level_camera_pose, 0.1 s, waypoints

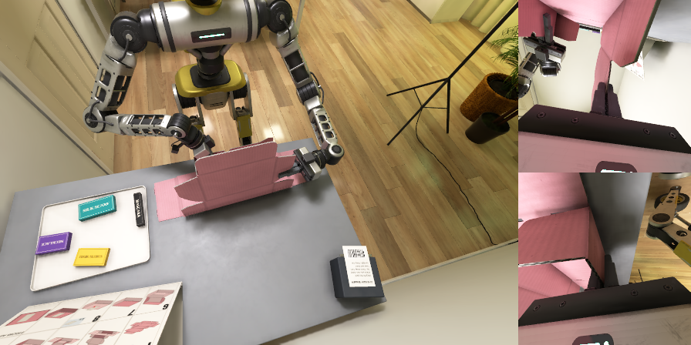R -113 768 466, 48 88 -8, -30 24 92, 3. L 116 673 369, -91 -1 -41, 41 -6 -91, 2. Base. Camera 801, 6 87 48, 100 -6 0
R472692366548588492470524592003 L529668342409499459541494409002 B500500500

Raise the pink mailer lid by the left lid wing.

R472692365543590504469511594000 L531669334413506451549523416000
